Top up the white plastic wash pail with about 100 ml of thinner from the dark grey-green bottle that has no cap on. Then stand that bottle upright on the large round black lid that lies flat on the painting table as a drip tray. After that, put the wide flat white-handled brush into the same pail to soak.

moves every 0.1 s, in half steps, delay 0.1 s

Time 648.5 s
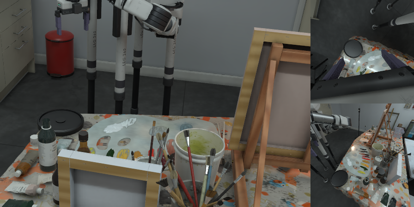C528 R434650662500600499578501562110e516621637

hold
R499502497499498502500
R500504491498498504500
R503510481494494506500
R504518471492490511500
R505526457489484517500
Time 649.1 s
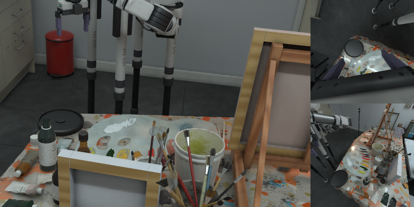C528 R434651659497600496576505564110e519622636

R505530448487480520500
R505534439486478522500
R507536436485476524500
R508536434487474525500
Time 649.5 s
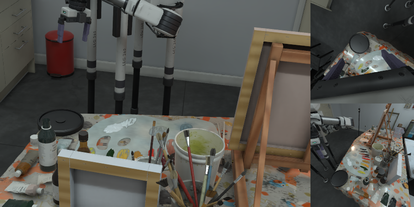C528 R435656650485598487567519572110e527625635

R508536434487472525500
R507536436490472527500e556538494
R509536437493472526500e551544493
R509536437495472527500
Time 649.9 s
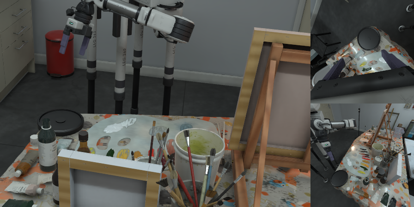C528 R437665635470592474544538582110e542634633

R509536437495472527500
R508536438497472528500
R508536438497472526500
R508534438499474527500
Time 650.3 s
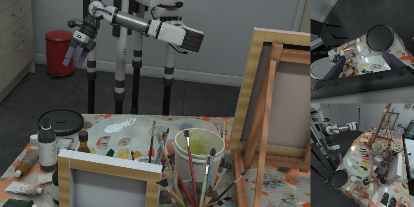C528 R438671623461585465522545586110e549640633

R510534439501474528500
R510532439502474530500
R509534441502474530500
R509532441503474529500
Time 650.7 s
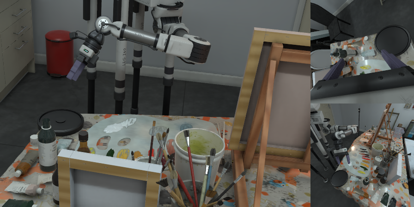C528 R440679609450575456492546588110e559654634

R508534443505476530500
R508532443506476531500
R511534442506476531500
R510532444506478531500
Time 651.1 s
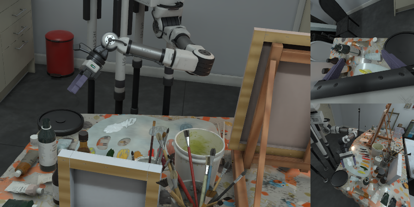C528 R442686597444566450468538587110e563668636

R510532444508480532500
R510530444508480532500
R509532446510480532500
R507532445510480532500
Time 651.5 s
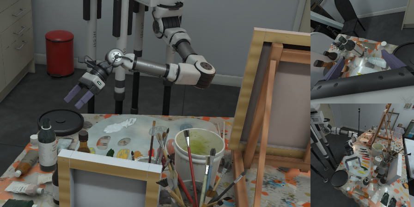C528 R443691587438557445451526583110e565679640

R506534446508482532500
R501536451507486529500
R497542455506488523500
R493544462505492516500
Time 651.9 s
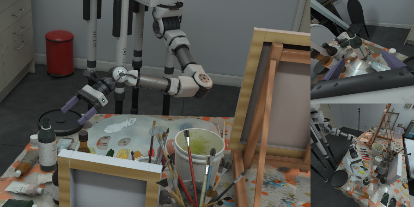C528 R445699574433545441436506577110e563696646

R490542472503494511500
R490532481
R492522489
R496512495
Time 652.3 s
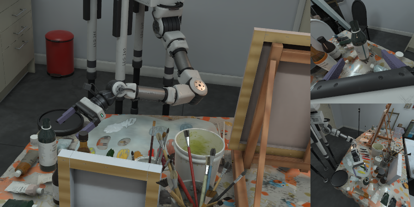C528 R443707569433542439433500574110e560701647

hold
hold
R498500499
R494502494
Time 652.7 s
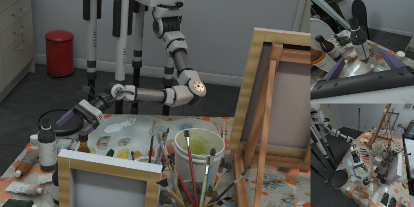C528 R442708568433542439433500574110e559701647

R489506487
R478510477
R466516466
R456522458
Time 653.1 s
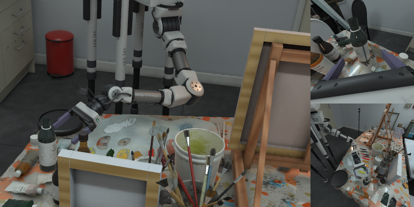C528 R439709565433542439433500574110e557701646

R452524454
R456520456
R460516460
R469512470
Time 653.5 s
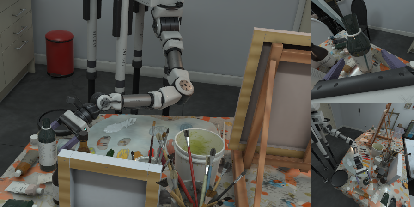C528 R429714556433542439433500574110e546698641

R476510478e470486488
R485506485e482488491
R491502491
hold
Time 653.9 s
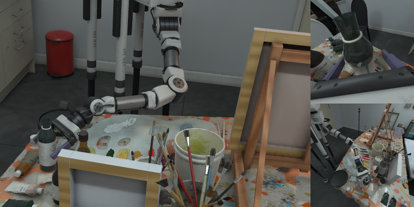C528 R425716552433542439433500574110e539695638

R498500499
hold
R500502500500500500460
R500502500500500500460
R500500500500500500460
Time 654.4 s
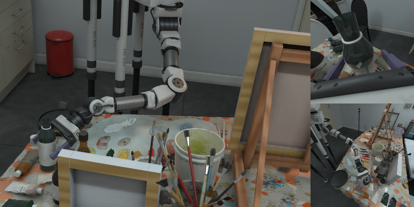C528 R424716551433542439433500574110e538695638

R500500500
R500500500500500500460
R500500500500500500460
R500500500500500500460
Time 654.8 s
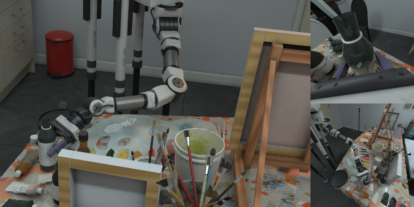C528 R424716551433542439433500574070e538695638

R500500500500500500460
R500500500500500500460
R500500500500500500460
R500500500500500500490
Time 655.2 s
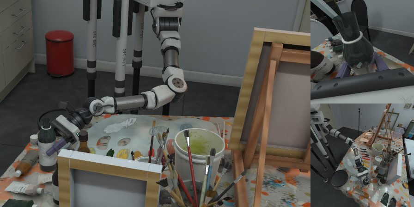C528 R424716551433542439433500574059e538695638

R500500500500500500490
R500500500500500500490
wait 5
R502494501
R504484502
R504466505
R507450508
R517434516
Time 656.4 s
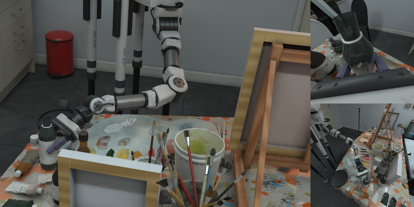C528 R425713552433542439433500574059e539694638

R527424521
R536420531
R545422538e554478502
R558430540503498504500e563484509
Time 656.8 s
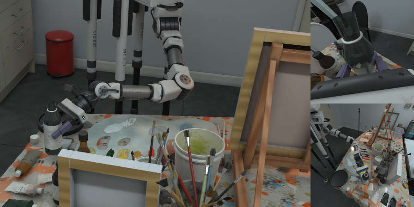C528 R430699556433542439433500574059e546690637

R571440538508494506500e566492517
R581452527512492511500e566502524
R591464517516488513500e566508529
R599480506520486518500
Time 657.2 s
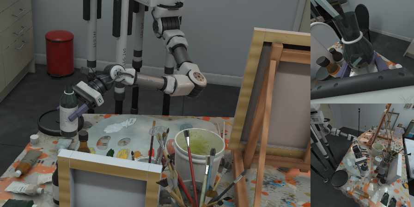C528 R444686564433542439430494572059e559689641

R606488498524482519500
R610494493525482520500
R611492492526480523500
R611494492526480523500
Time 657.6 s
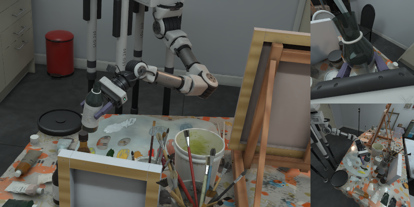C528 R468683564435544438424472559059e574694651

R608494492526480523500
R611496492527480521500
R611494492526480523500
R610494493526480523500
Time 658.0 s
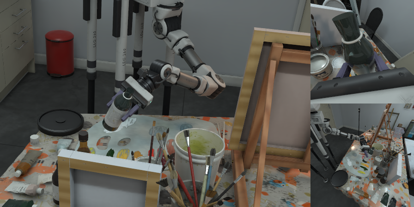C528 R487682563437545437423453543059e581697658

R608494492524482522500
R606494493525482520500
R600496492524482519500
R585496493521484516500
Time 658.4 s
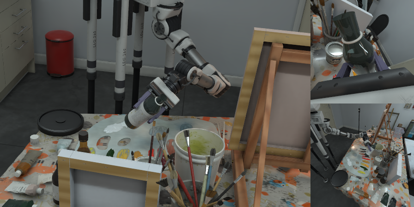C528 R512681561438547437429433521059e589699667

R568496496516488513500
R547496498511492508500
R528498499506494506500
R512498499
